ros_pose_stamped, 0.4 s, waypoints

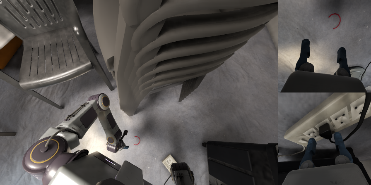R 59 -418 84, 28 -19 -94, 66 75 5, 46. L 101 100 185, 10 -14 -98, -36 -93 10, 72. Base. Camera 210 25 1024, 32 16 -93, 44 -90 0
right_pose: {position: {x: 0.0594, y: -0.4180, z: 0.0835}, orientation: {x: 0.354, y: 0.919, z: -0.037, w: 0.169}}
right_gripper: {position: 0.0464}
left_pose: {position: {x: 0.1009, y: 0.0996, z: 0.1846}, orientation: {x: 0.980, y: -0.178, z: 0.060, w: 0.062}}
left_gripper: {position: 0.0720}
base: {forward: 0.0000, left: 0.0000, turn_left: 0.000}

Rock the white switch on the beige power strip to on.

right_pose: {position: {x: 0.0221, y: -0.4885, z: 0.0837}, orientation: {x: 0.356, y: 0.919, z: -0.057, w: 0.158}}
right_gripper: {position: 0.0064}
left_pose: {position: {x: 0.1005, y: 0.0992, z: 0.1847}, orientation: {x: 0.980, y: -0.178, z: 0.060, w: 0.062}}
